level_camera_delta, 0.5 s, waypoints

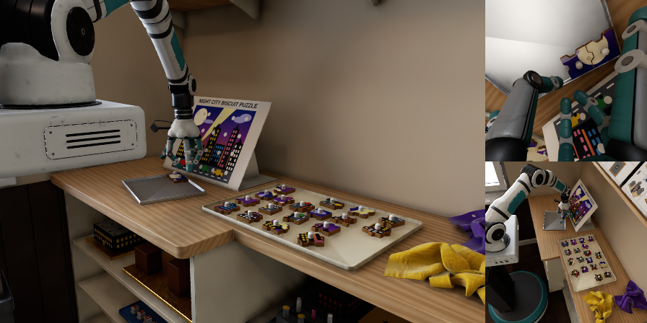R -186 303 1240, 0 100 0, 85 0 53, 24, tips 0 -21 146, 107 -35 134, 12 16 147, -12 16 147, -108 -35 133. Base. Camera 371, 0 23 97, 100 0 0

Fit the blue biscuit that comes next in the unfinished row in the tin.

R641495391500494501501t500500500i504499496m500500500r500500500l496499497 B500500500
